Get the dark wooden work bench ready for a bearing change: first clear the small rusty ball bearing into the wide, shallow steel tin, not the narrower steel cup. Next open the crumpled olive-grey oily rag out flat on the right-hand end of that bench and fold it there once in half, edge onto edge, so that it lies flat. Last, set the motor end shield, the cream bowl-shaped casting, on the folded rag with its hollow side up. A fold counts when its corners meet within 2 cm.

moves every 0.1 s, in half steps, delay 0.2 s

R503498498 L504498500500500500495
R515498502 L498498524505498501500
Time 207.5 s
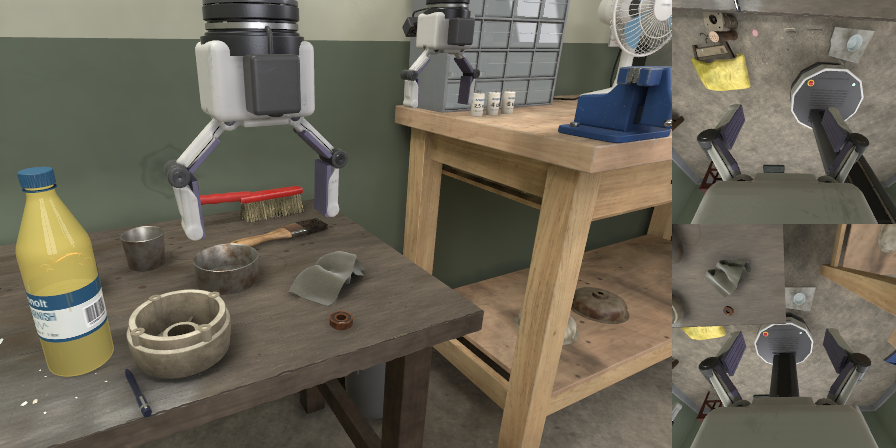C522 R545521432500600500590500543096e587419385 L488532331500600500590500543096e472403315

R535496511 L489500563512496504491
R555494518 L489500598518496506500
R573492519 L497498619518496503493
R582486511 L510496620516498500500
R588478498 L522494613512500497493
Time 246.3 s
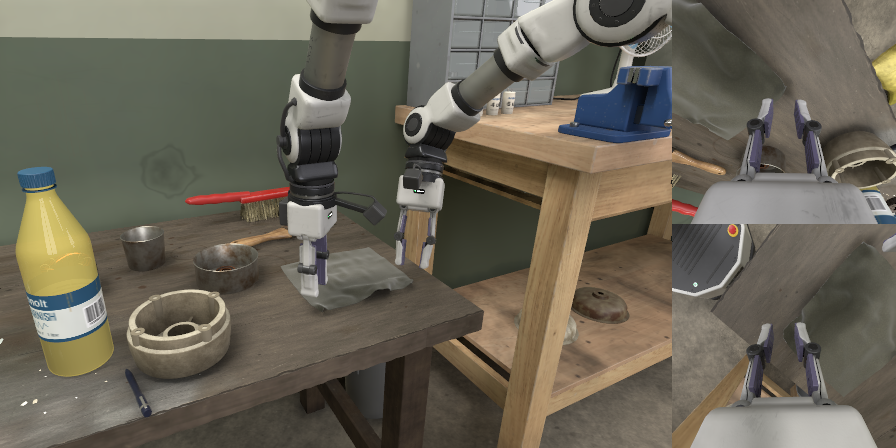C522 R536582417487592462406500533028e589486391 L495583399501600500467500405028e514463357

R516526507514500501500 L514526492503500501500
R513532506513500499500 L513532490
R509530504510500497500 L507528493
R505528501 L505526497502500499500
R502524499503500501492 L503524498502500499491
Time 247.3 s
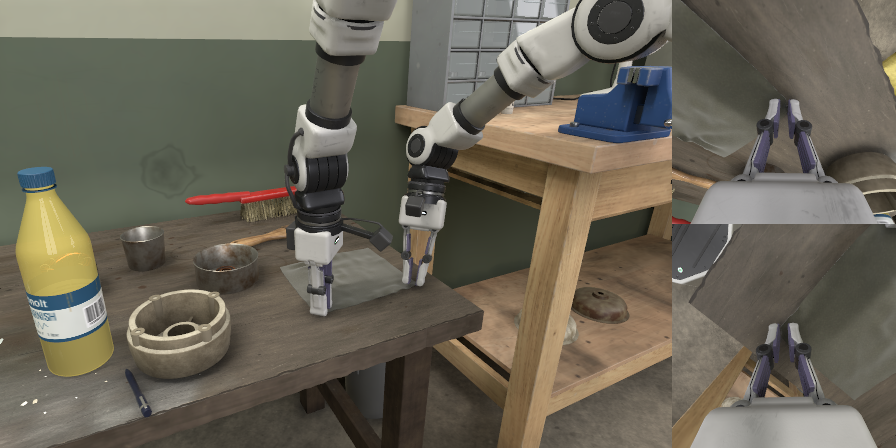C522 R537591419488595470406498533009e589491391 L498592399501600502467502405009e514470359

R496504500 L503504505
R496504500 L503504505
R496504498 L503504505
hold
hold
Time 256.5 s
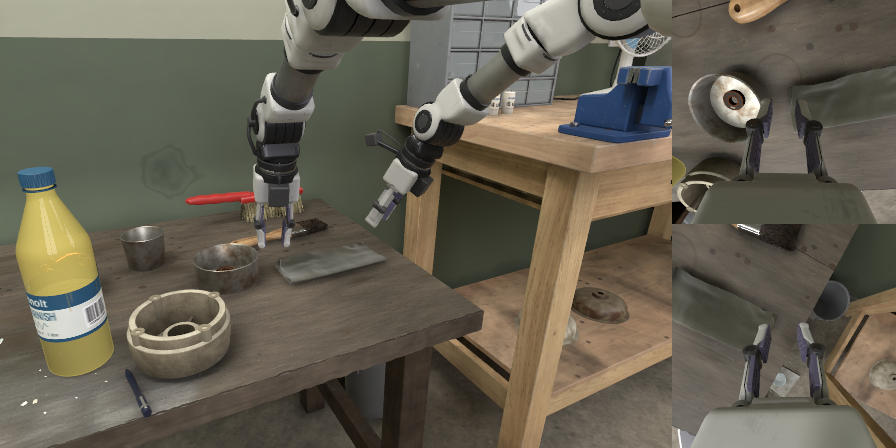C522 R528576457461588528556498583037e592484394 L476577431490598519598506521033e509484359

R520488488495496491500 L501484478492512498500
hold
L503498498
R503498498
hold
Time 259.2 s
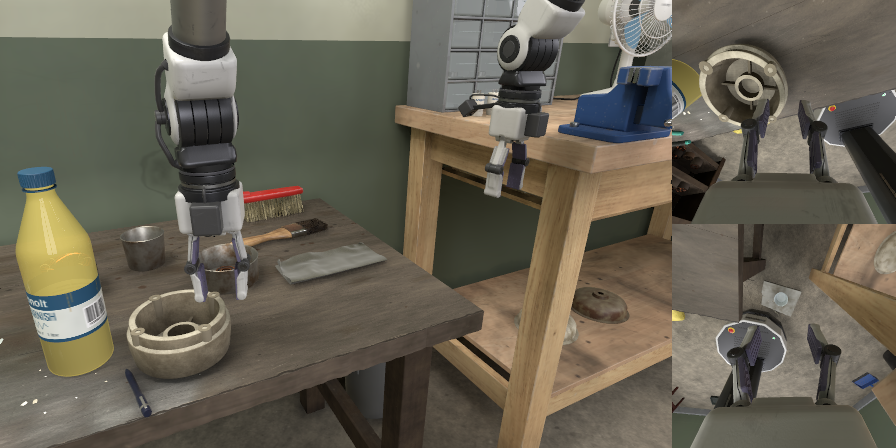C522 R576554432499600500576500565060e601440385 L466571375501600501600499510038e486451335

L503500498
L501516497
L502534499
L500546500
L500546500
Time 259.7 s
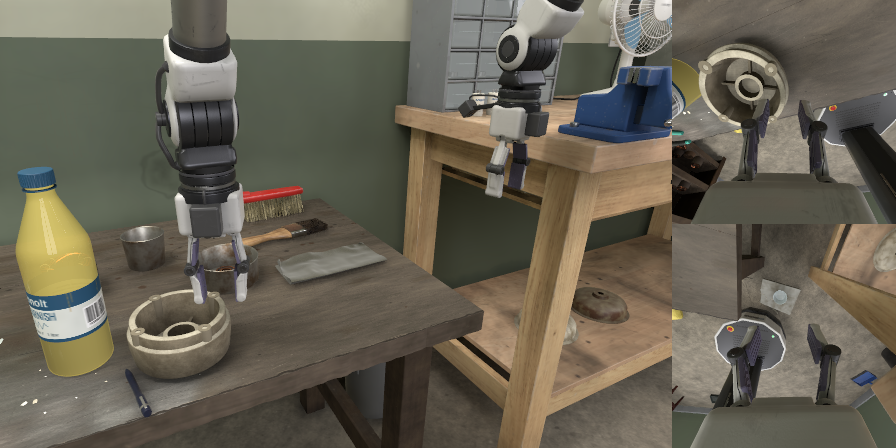C522 R577554432500600500576500566060e601440385 L466573374501600500600499510038e486452336

L502544499
L502536499
L502522499
hold
hold
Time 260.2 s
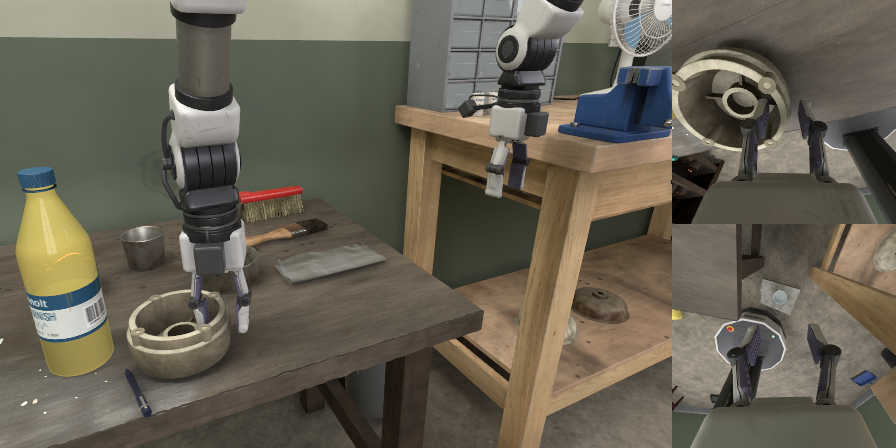C522 R576554432500600500576500566060e601440385 L466585375501600500600499510038e486462340

L503496498501502502462
hold
hold
hold
hold
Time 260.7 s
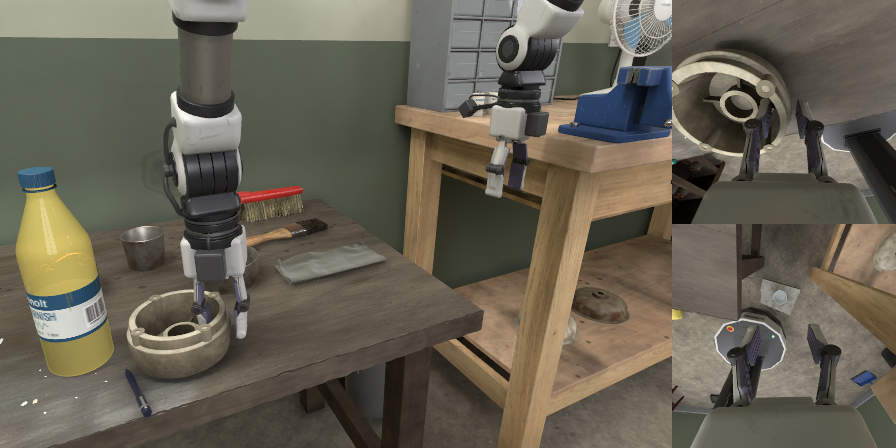C522 R577554432500600500576500566060e601440385 L466586375500600500600500509023e486462340

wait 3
L502472499
L505446501
R503498498 L522426517500504500500
L545416536500508504500
L568436557500514504500
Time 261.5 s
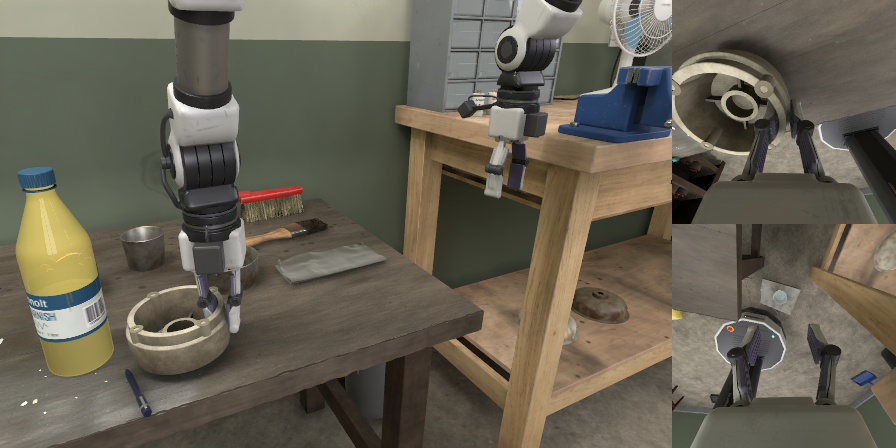C522 R576555432500600500576500566060e601441385 L466582375502600500600498509014e486459339

L582468569500518504500
L589490577500520504500
L588494580500520504500
L583492583502518503500
L578492586502518503500
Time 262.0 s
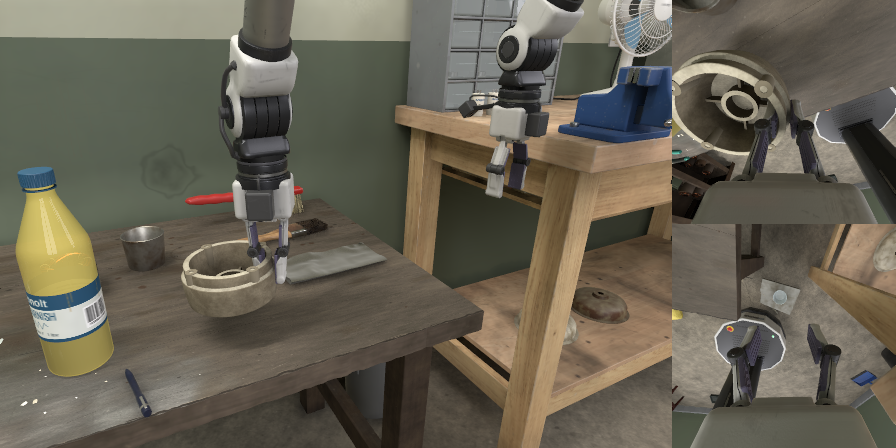C522 R577555432500600500576500566060e601440385 L483572389502600500600498496014e503452348

L570492591503518505500
L566494596503518505500
L562494602505516504500
L560494602505516504500
L555498593505516504500
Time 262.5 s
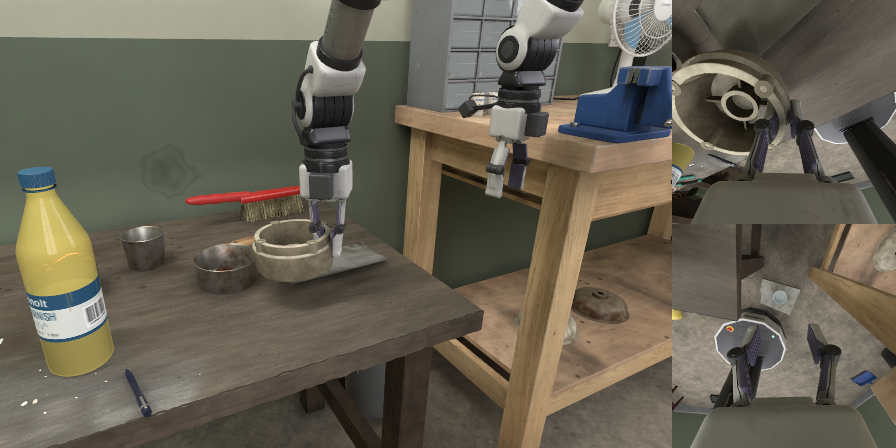C522 R577554432500600500576500566060e601440385 L501572409502600499598498481014e521461359

L550506582505516504500
L532520553
L516530526
L504520507
hold
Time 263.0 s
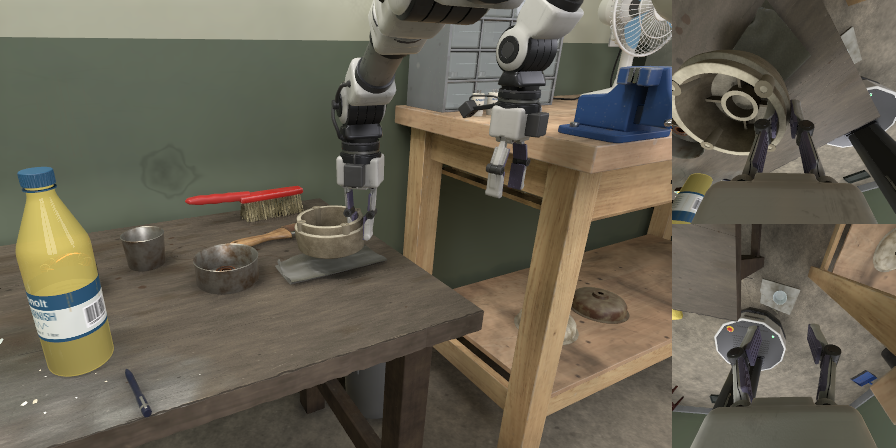C522 R577555432500600500576500566060e601440385 L515576433502600499594498467014e529483365

hold
L501488497501500506500
hold
hold
L501490497503500505500
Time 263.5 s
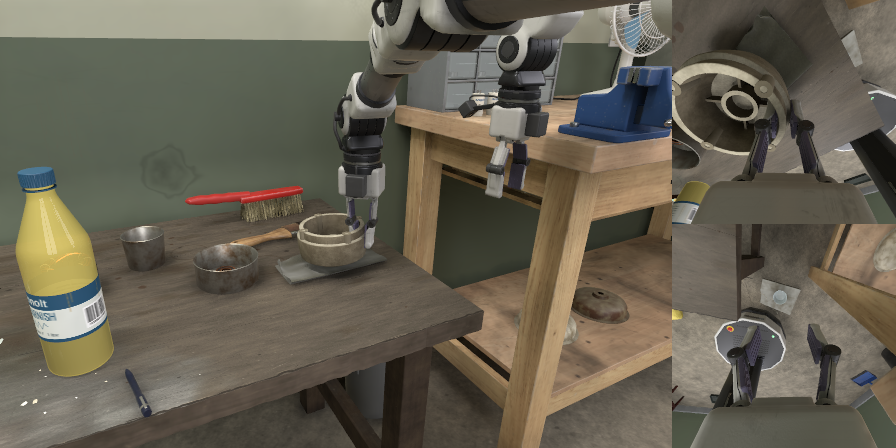C522 R577554432500600500576500566060e601440385 L516580434502600500595498468014e529487365

hold
L501494497
L501506497
L501514497
L501516497
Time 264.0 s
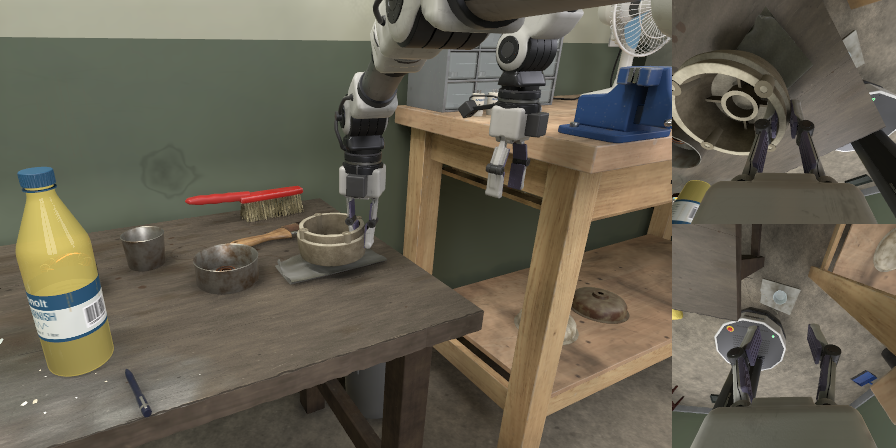C522 R577555432500600500576500566060e601440385 L516580434501600500595499468014e529487365

L501516497501500502524
hold
hold
hold
hold
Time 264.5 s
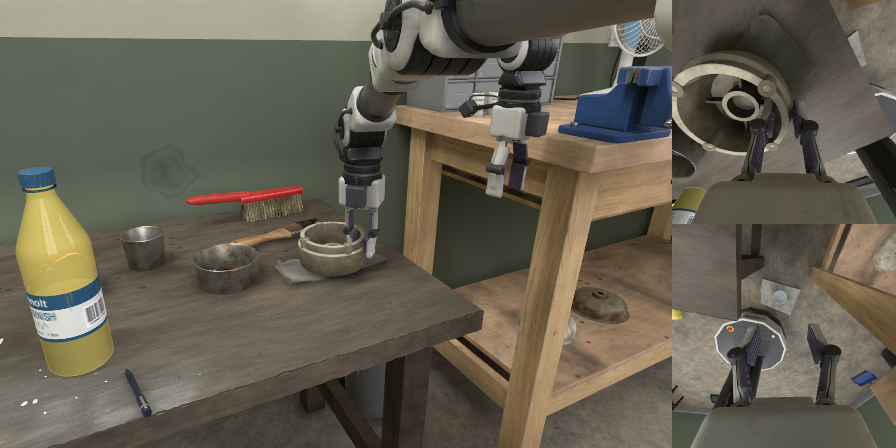C522 R577554432500600500576500566060e601440385 L515584434501600500595499468032e528493365

hold
hold
hold
hold
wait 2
L501498495
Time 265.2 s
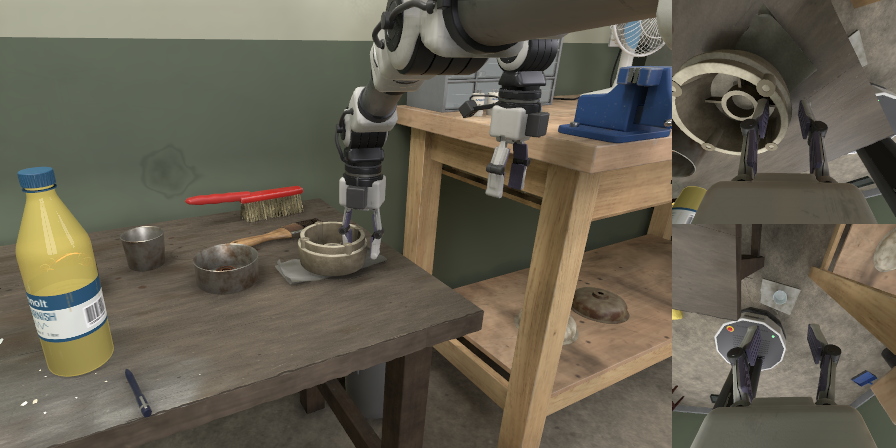C522 R577554432500600500576500566060e601441385 L515585434500600500595500468038e529493365

hold
L500498496
hold
L501494497
L502478496
L501456495
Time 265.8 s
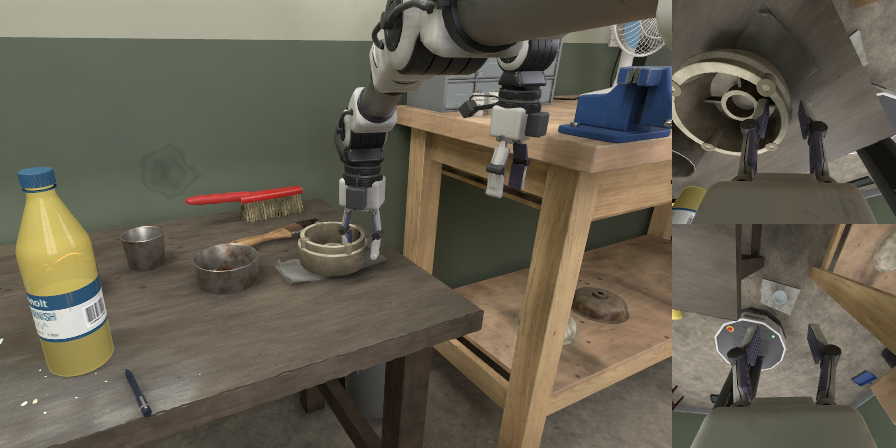C522 R577554432500600500576500566060e601440385 L515585434500600500595500468038e529493365

L499432491
L498416485500502500510
L493414462
L487424440499500498516
L483432430
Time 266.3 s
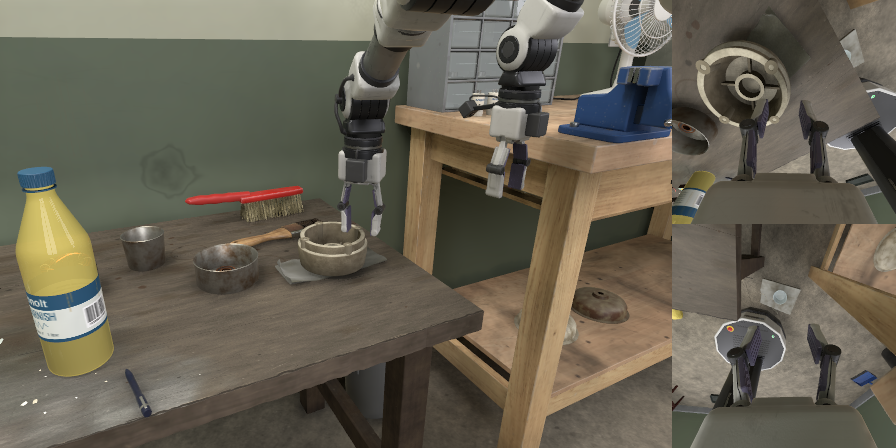C522 R577555432500600500576500566060e601440385 L515573433500600501594500467041e530479365

L484440435497500499504
L488454449
L490468464
L495482480
hold
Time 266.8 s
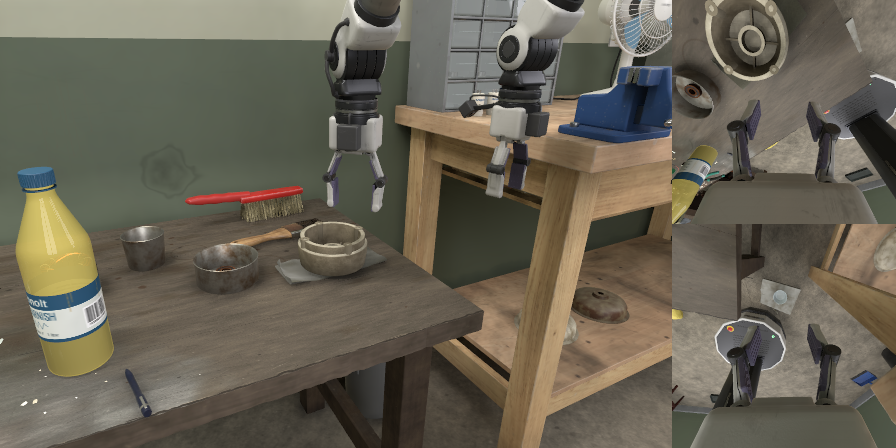C522 R577554432500600500576500566060e601441385 L511556418500600501594500467060e531453359

hold
hold
hold
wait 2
L502500499
hold
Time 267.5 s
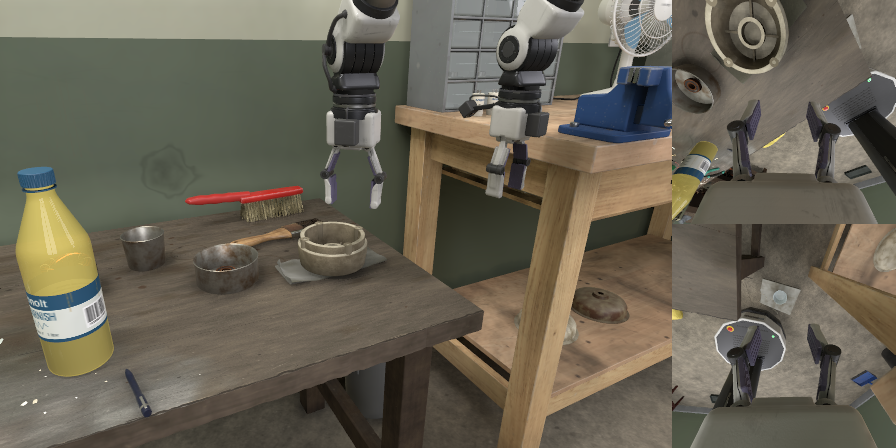C522 R577554432500600500576500566060e601441385 L510555416500600500594500467060e530451357

hold
hold
hold
hold
hold
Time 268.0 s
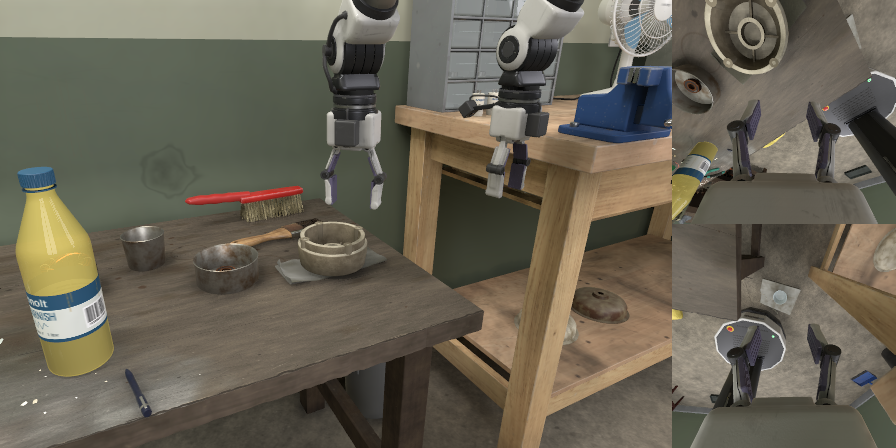C522 R577554432500600500576500566060e601441385 L510555416500600500594500467060e530451358

hold
hold
hold
hold
hold
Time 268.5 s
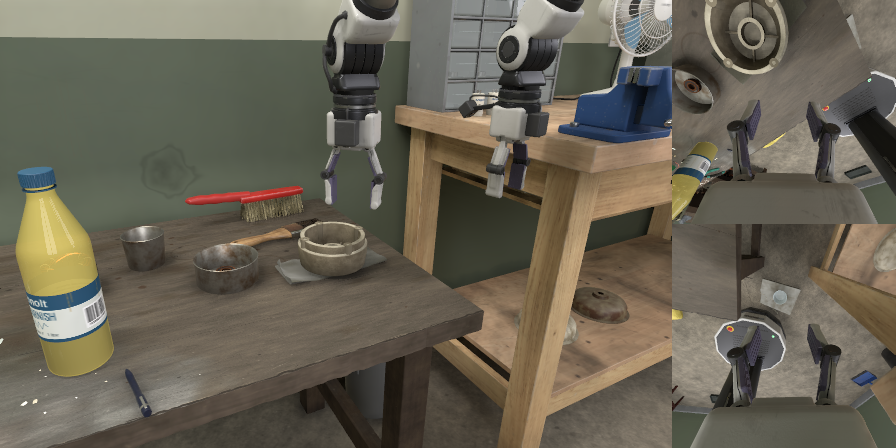C522 R577554432500600500576500566060e601441385 L510555416500600500594500467060e530451358

done
